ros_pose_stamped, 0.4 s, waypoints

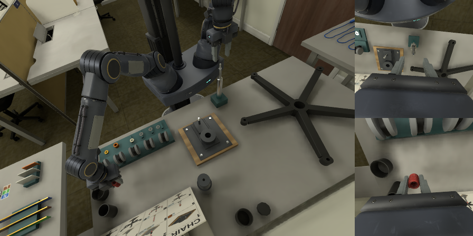R 376 -633 769, 0 0 -100, 20 98 0, 28. L 295 31 987, 0 0 -100, 20 98 0, 50. Base. Camera 737 -421 1426, -56 22 -80, 57 80 -18
right_pose: {position: {x: 0.3762, y: -0.6326, z: 0.7687}, orientation: {x: -0.103, y: -0.995, z: 0.000, w: 0.001}}
right_gripper: {position: 0.0277}
left_pose: {position: {x: 0.2951, y: 0.0309, z: 0.9872}, orientation: {x: -0.100, y: -0.995, z: -0.001, w: 0.000}}
left_gripper: {position: 0.0500}
base: {forward: 0.0000, left: 0.0000, turn_left: 0.000}

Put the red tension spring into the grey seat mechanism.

right_pose: {position: {x: 0.3746, y: -0.5870, z: 0.8267}, orientation: {x: -0.103, y: -0.995, z: -0.001, w: 0.002}}
right_gripper: {position: 0.0257}
left_pose: {position: {x: 0.2952, y: 0.0308, z: 0.9873}, orientation: {x: -0.100, y: -0.995, z: -0.001, w: 0.000}}
base: {forward: 0.0001, left: 0.0000, turn_left: 0.000}
